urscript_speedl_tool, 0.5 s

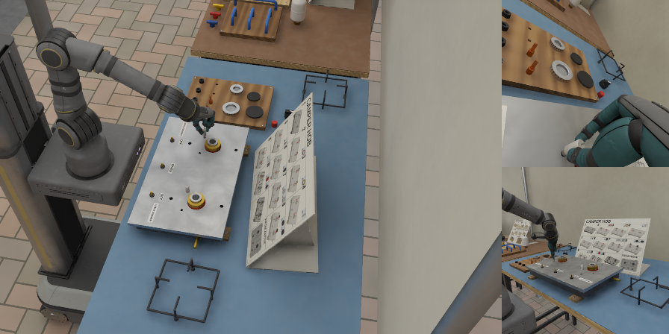R -108 1153 1142, 0 100 0, 82 0 58, 2, tips 13 29 104, 14 49 105, 6 38 53. Base. Camera 1229, 2 76 65, 100 -3 0

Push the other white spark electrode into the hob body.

speedl(in_tool([0.001, -0.003, 0.014, 0.00, 0.00, 0.00]), a=5)
rq_move(255)
set_thumb([0.000, 0.000, 0.000])
set_index([0.000, 0.000, 0.000])
set_middle([0.000, 0.000, 0.000])
set_base([0.000, 0.000, 0.000])
